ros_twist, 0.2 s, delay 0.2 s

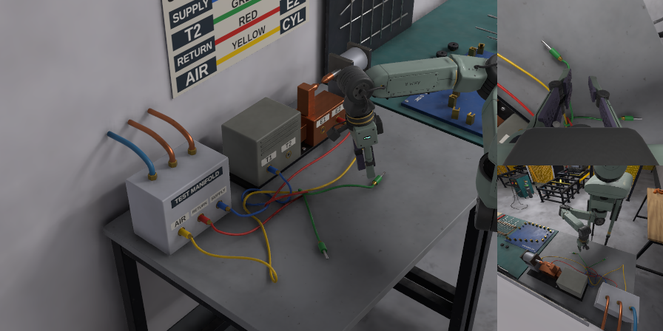R 593 -43 907, -12 -13 -98, -77 64 1, 29. Base. Camera -209 1254 2048, 55 -59 -60, -75 -66 -4

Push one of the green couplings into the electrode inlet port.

twist: {linear: {x: 0.022, y: -0.089, z: -0.012}, angular: {x: -0.01, y: -0.01, z: 1.16}}
gripper: {position: 0.029}
cmd_vel: {linear: {x: 0.000, y: 0.000}, angular: {z: 0.00}}
